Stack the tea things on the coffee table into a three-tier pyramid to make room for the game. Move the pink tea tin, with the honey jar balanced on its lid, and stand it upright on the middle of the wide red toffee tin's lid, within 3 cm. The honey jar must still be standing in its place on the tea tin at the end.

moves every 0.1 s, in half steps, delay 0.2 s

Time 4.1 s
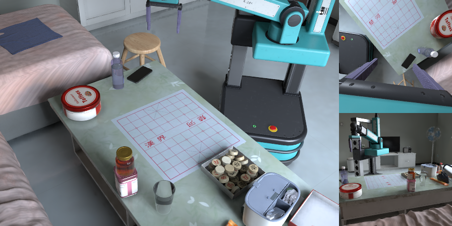C541 R500715648500600500401500517128e524652649

hold
R500502494
R500504487497502501500
R499510472496506501500
R499518455493508502500
R498526434489510502500
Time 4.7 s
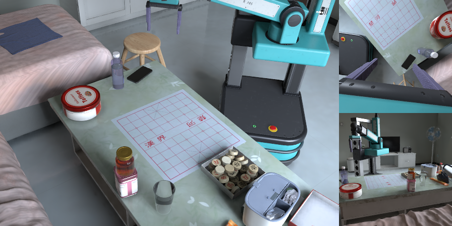C541 R500716646500600499402500518128e524652648

R500530415484514503500
R500534403484516505500
R500536394484518505500
R499538392481518506500
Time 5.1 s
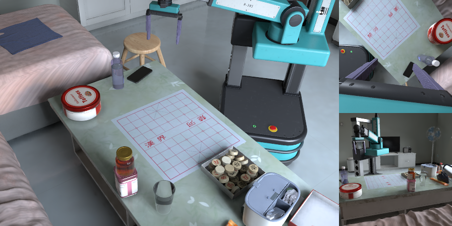C541 R499721631497599490404500527128e525657641

R500538390481518506500
R500538390481518506500
R499536392482518509500
R499536392482518509500
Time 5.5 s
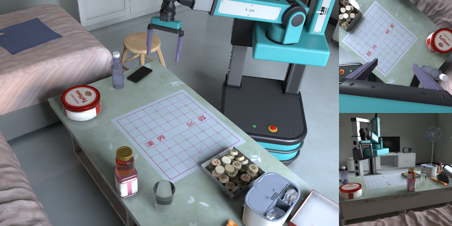C541 R499730608491597479408500539128e529665629

R499536392482518509500
R499536392482518511500
R499536394483518511500
R499536394483518511500
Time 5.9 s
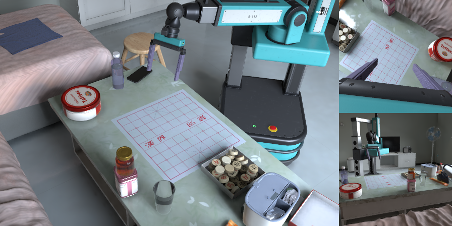C541 R499738584482593469414500552128e534674616

R499536394483518511500
R498534396485518514500
R496534395485518514500
R496536395485518514500
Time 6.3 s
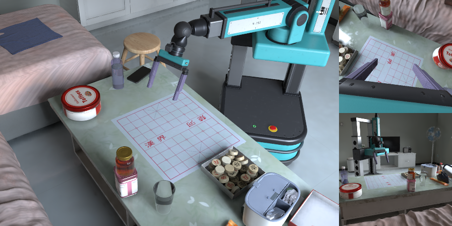C541 R499745562470587462422500563128e541684602

R496536395485518514500
R496536395487518514500
R496536395488518515500
R493536396488518515500
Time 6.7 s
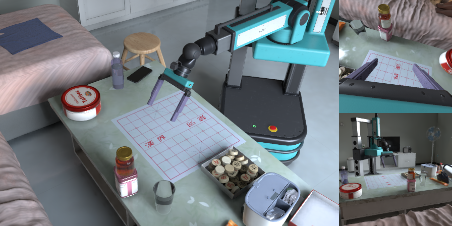C541 R498753539456580459432500573128e548695585

R491536397487518514500
R491538397488518515500
R491540397490518516500
R487538402490518516500
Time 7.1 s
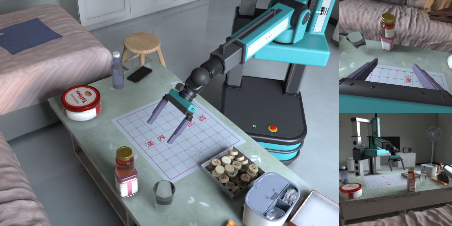C541 R497761517442571459443500582128e554706566

R484538410490516516500
R482534424491514514500
R480530440492512510500
R480522461495508509500
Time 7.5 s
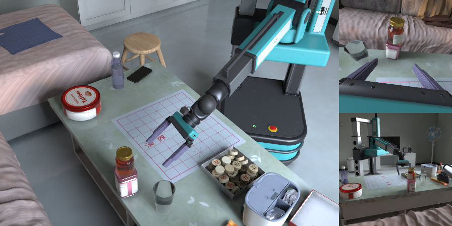C541 R494770497430561463453499588128e558720544

R484516478498504506500
R491508490499502504500
hold
hold
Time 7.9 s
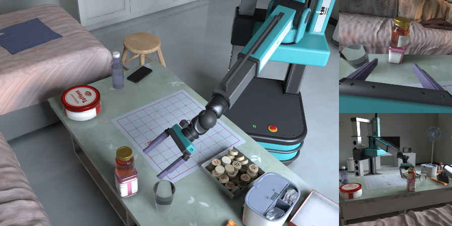C541 R490774489425556466458500591128e557728533

hold
hold
R492504497
R483510494
R469522487
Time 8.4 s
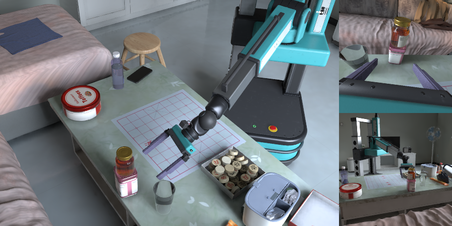C541 R490774489424556465458500591128e557729533

R456530481500502500495
R441542473
R433550468500502500481
R426552468
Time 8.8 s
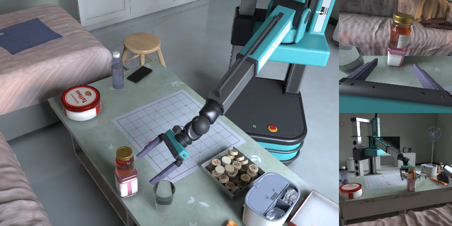C541 R482779486424556466459500591128e551733530

R428550469500500500473
R441542473
R455534478498500499496
R469524487
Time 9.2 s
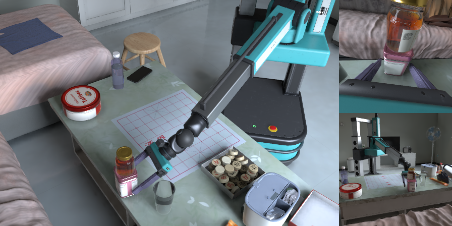C541 R467790479424556467460499591101e537742522

R481516493
R493506496
hold
R500498500500498500460
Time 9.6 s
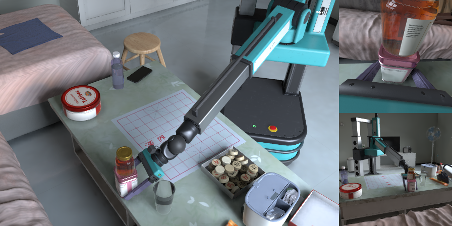C541 R461795477424556466460500592097e529748518

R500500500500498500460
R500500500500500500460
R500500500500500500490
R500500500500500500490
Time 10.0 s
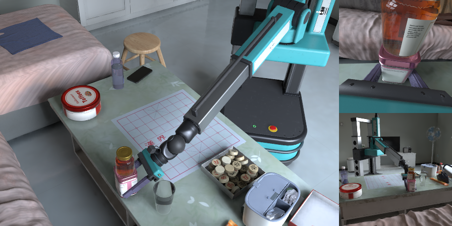C541 R461795477424556466459500591074e529748519

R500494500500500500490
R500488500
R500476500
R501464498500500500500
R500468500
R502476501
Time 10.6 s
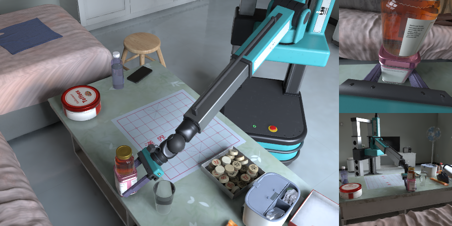C541 R460792477424556466459500591074e529746519

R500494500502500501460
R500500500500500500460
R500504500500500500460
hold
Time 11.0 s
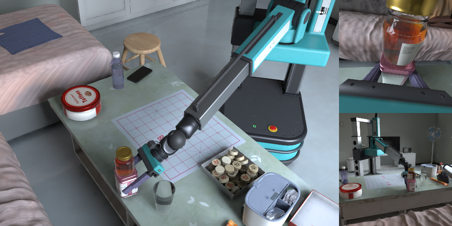C541 R461788476424556466459500591075e529742518

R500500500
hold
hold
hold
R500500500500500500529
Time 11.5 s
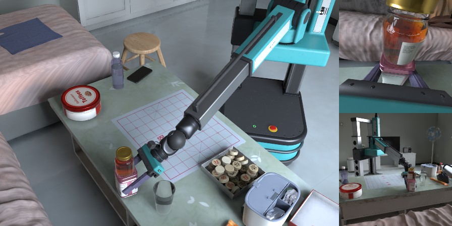C541 R461788477424556466459500591075e529742518

hold
hold
hold
hold
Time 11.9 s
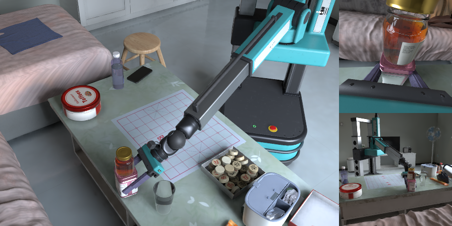C541 R461788477424556466459500591074e529742518

hold
hold
R500504500
R500510500
R500518500500502500500
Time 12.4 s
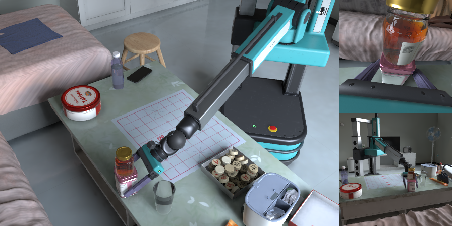C541 R461789477424556466459500591103e529742518

R499526502
R500526500
R500518500
R502510501
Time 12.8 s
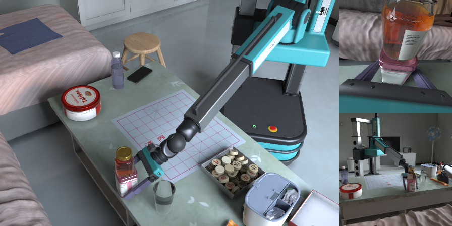C541 R460793477424556467460500592103e529746518

hold
hold
R500500500500500500460
R500500500500502500460
R500500500500500500460
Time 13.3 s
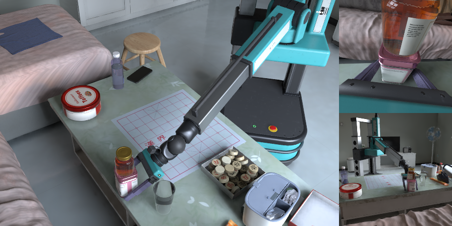C541 R461795477424556467460500592103e529748518

R500498500500500500500
hold
R500500500500500500460
R500500500500500500490
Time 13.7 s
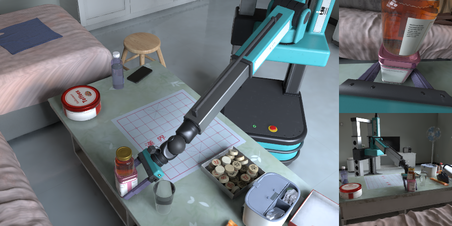C541 R461795477424556467460500592080e529748518

R500500500500500500490
R500500500500500500490
R500494500
R500486500
R500474500
R500464500
R502466501
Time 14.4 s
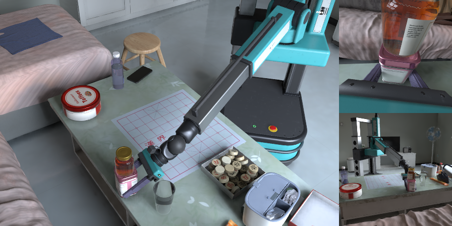C541 R461794477424556467460500592074e529747518

R502474501
hold
hold
hold
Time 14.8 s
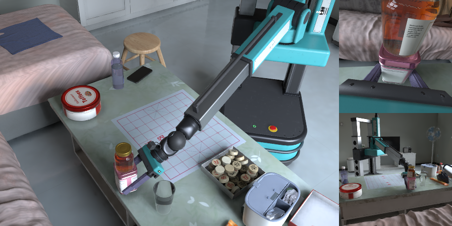C541 R461789477424556467460500592074e529742518

hold
hold
R500494500
hold
R502492501
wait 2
R499490504
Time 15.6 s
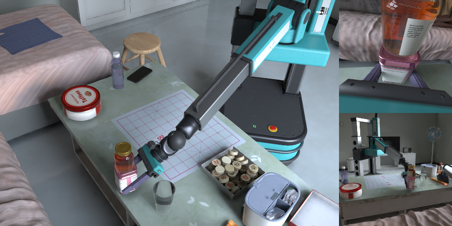C541 R461789477424556467460500592074e529742518

R497484509500502500500
R491472520500504500500
R486464529500506500500
R478454545500506500500
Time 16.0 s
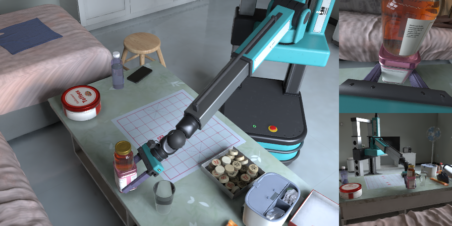C541 R460787478424556467461500592074e529741519

R472450558499508502500
R463448572499510502500
R459452581500512500500
R455456588500512500500
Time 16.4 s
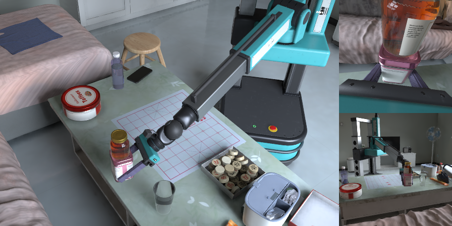C541 R456779487422556471465500594074e526734525

R455460588500512500500
R454466592500512500500
R453470594499512502500
R453474594501512503500
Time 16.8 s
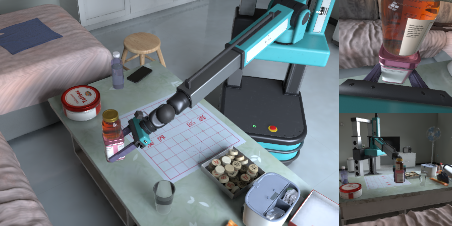C541 R446771504420556477473500596074e520726537

R454476592502512501500
R453478594500514500500
R453482594500514500500
R453486594499512502500
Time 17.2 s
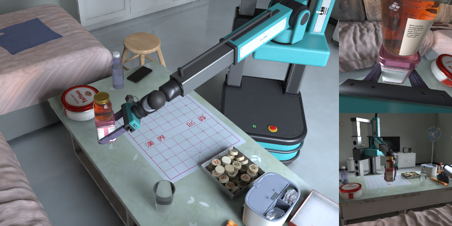C541 R436766524419556485481500598074e512722550

R453486594501512503500
R454488596502512501500
R455490594500512500500
R452492596499512502500
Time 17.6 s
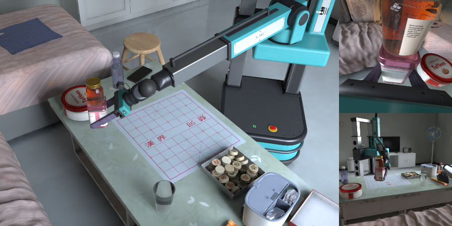C541 R426764545417556492491500600074e504720563

R453494594499512502500
R453498594502512501500
R453500594502512501500
R455504594500512500500
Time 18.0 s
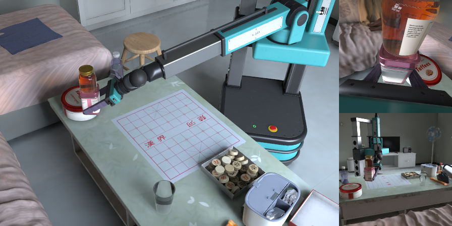C541 R415763565417556499499501600074e495719577

R455506593500512500500
R458508585499510502500
R464512574499510502500
R473514560502508501500
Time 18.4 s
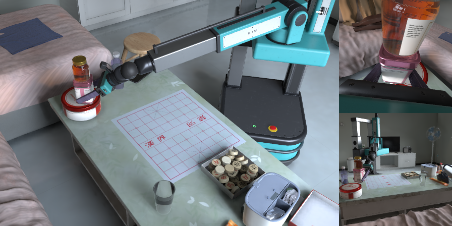C541 R405765585418556506508500600074e486721590

R480512546502506501500
R488508530
R492504516500504500500
R497500508
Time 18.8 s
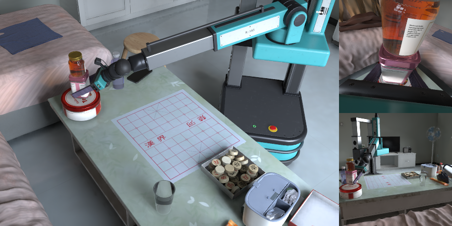C541 R398769598418556511514500599074e479724598

hold
R502494501
hold
hold
